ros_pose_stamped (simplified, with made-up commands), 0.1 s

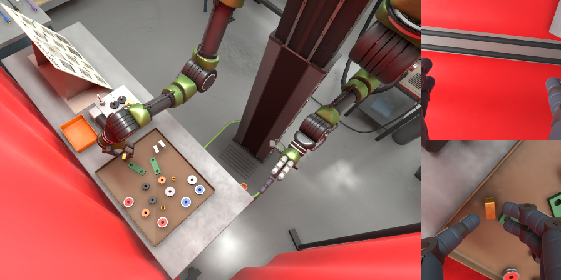R 590 -267 912, -5 5 -100, -69 72 7, 25, tips 0 -21 145, 12 21 147, -12 22 146. L 360 215 1071, 100 0 7, 7 0 -100, 126, tips 0 75 145, 12 -74 147, -12 -74 147. Base. Camera 694 193 1857, -36 -24 -90, -67 74 7
right_pose: {position: {x: 0.5902, y: -0.2665, z: 0.9116}, orientation: {x: 0.373, y: -0.927, z: -0.032, w: 0.014}}
right_gripper: {position: 0.0255}
right_thumb: {thumb_x: 0.0000, thumb_y: -0.0212, thumb_z: 0.1455}
right_index: {index_x: 0.0115, index_y: 0.0208, index_z: 0.1465}
right_middle: {middle_x: -0.0115, middle_y: 0.0219, middle_z: 0.1462}
left_pose: {position: {x: 0.3598, y: 0.2155, z: 1.0705}, orientation: {x: -0.483, y: 0.481, z: -0.517, w: 0.518}}
left_gripper: {position: 0.1261}
left_thumb: {thumb_x: 0.0000, thumb_y: 0.0752, thumb_z: 0.1454}
left_index: {index_x: 0.0115, index_y: -0.0740, index_z: 0.1466}
left_middle: {middle_x: -0.0115, middle_y: -0.0740, middle_z: 0.1466}
base: {forward: 0.0000, left: 0.0000, turn_left: 0.000}

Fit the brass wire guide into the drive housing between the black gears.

right_pose: {position: {x: 0.5898, y: -0.2669, z: 0.8909}, orientation: {x: 0.373, y: -0.927, z: -0.032, w: 0.014}}
right_gripper: {position: 0.0203}
right_thumb: {thumb_x: 0.0000, thumb_y: -0.0162, thumb_z: 0.1435}
right_index: {index_x: 0.0115, index_y: 0.0169, index_z: 0.1455}
right_middle: {middle_x: -0.0115, middle_y: 0.0189, middle_z: 0.1452}
left_pose: {position: {x: 0.3599, y: 0.2156, z: 1.0704}, orientation: {x: -0.482, y: 0.482, z: -0.517, w: 0.518}}
left_index: {index_x: 0.0115, index_y: -0.0741, index_z: 0.1465}
left_middle: {middle_x: -0.0115, middle_y: -0.0741, middle_z: 0.1465}
